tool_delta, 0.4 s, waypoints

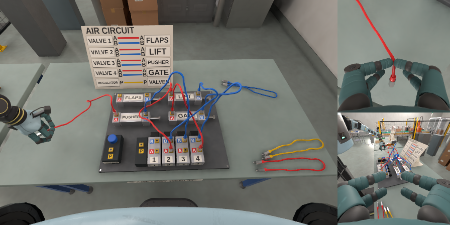R 460 295 247, -94 26 23, 23 0 97, 25, tips 19 -21 109, 19 21 109, -19 21 109, -19 -21 109. L -472 572 281, 11 99 13, 45 7 -89, 0, tips 19 7 110, 19 -9 111, -19 -28 131, -19 29 131. Base. Head 0 57. Camera 1478, 0 84 54, 100 0 0

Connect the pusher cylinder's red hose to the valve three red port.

R500500500500500500501t500500500i500501500m500501500r500499500 L487518531491506502499t500495496i500509494m500500500r500500500 B499499500 E499500
